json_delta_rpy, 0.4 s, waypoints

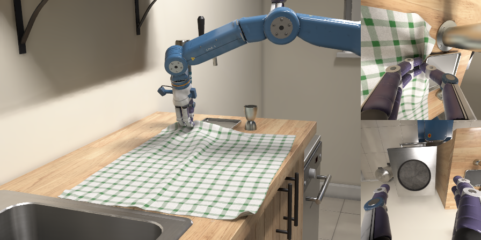R 533 -234 1226, 0 0 -100, 0 100 0, 126, tips 0 -75 146, 12 74 147, -12 74 147. L 709 256 954, 4 -44 -90, -1 -90 44, 0, tips 0 7 146, 12 -5 147, -12 -5 147. Camera 76 1709 1340, 40 -88 -23, -91 -41 -4

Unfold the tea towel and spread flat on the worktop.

{"right": {"position": {"x": 0.2, "y": -0.1, "z": 0.0}}, "left": {"position": {"x": 0.9, "y": -4.0, "z": -5.4}, "rotation": {"roll": 0.0, "pitch": 0.0, "yaw": -0.1}, "thumb": {"thumb_x": 0.0, "thumb_y": -24.4, "thumb_z": -14.2}, "index": {"index_x": 0.0, "index_y": 19.2, "index_z": -10.3}, "middle": {"middle_x": 0.0, "middle_y": 19.5, "middle_z": -10.6}}}
